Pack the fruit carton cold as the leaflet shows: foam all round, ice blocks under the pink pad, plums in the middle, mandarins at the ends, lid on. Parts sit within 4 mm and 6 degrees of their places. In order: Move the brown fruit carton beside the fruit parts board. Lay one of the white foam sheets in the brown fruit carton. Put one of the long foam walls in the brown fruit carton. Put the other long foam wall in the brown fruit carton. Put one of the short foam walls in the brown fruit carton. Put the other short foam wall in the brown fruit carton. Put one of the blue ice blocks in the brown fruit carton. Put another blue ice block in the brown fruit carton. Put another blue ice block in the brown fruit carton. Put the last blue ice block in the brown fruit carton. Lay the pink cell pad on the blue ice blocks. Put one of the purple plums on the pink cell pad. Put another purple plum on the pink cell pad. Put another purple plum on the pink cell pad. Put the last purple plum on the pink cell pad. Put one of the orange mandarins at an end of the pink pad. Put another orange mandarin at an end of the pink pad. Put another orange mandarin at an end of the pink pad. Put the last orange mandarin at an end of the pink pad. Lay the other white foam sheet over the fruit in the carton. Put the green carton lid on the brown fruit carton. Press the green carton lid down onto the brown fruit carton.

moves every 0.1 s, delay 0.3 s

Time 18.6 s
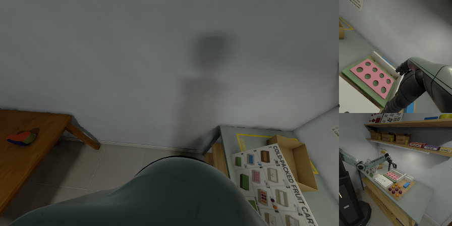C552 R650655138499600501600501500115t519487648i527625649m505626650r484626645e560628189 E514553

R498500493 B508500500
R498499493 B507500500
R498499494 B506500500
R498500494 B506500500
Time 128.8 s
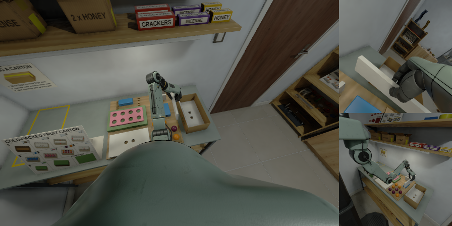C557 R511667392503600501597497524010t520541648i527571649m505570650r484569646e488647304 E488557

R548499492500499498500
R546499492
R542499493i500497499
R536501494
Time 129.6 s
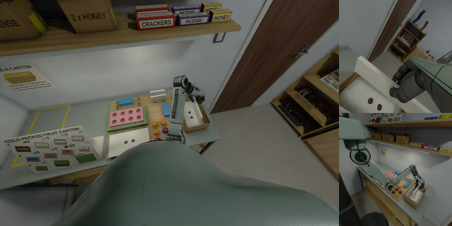C557 R550667386505600502597494525011t520541648i527571650m505570650r484569646e504651298 E488557

R500504500i500496499
Rt499510497i500495499
Rt499511497i500494499m501497499
hold
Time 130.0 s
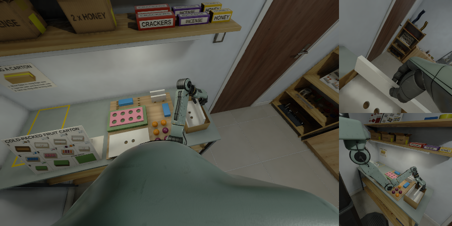C557 R554670385506600502596493525011t520541648i527571649m505570650r484569646e506652296 E488557

R500499500500499500500t499509497
R500498500500499501500t499508498i500495498
R500499500500498502500t499506498i500496498
R500499500500498503500m500498499r500499500
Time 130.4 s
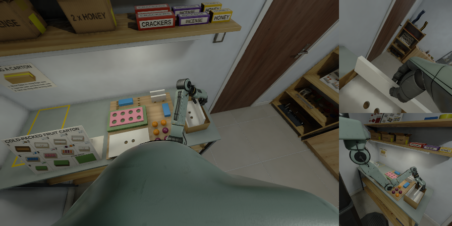C557 R554670385507600502596493526010t520541648i527571650m505570650r484569646e506652296 E488557

R500499499500498503500t499506498i500497499
R501498500500498502500t499508498i500496499
R501499500500498502500t499511497i500495499m500497499r500498499
R500499500500498502500i499494498
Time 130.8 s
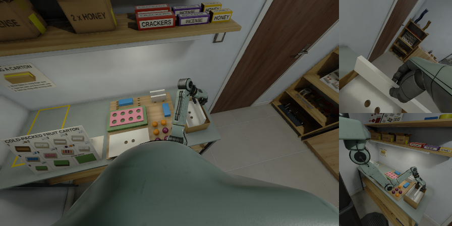C557 R553670385503600503596496528011t520541648i527571649m506570650r484569646e507652296 E488557

hold
R500500500t499509497
Ri500495499r500499500
Rt499508498
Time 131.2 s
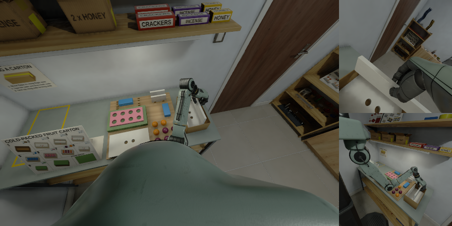C557 R554669385500600503595499531010t520541648i527571650m505570650r484568646e508652296 E488557

hold
R500501500
R500503500499500501500t499507498i500496498m500498499
R500505500t499506498
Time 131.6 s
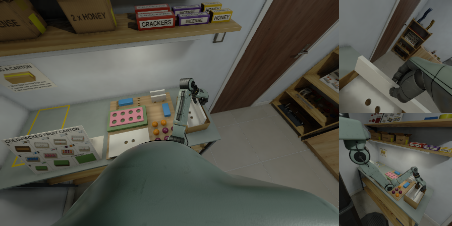C557 R554669385500600502595499531011t519541648i527571650m505570650r483569646e508652296 E488557

R501505500t499505498i500497499
R501505500
R500504500t499509497i500496499
R500503499t500511497i500494498m500497499r500498499
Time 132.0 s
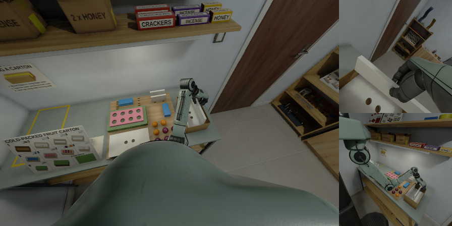C557 R554671385499600502595500531011t519540648i527571649m505570650r483569646e508652296 E488557

Rt500512497
R500500500t500512497i500493498
hold
Rt500510497i500494498
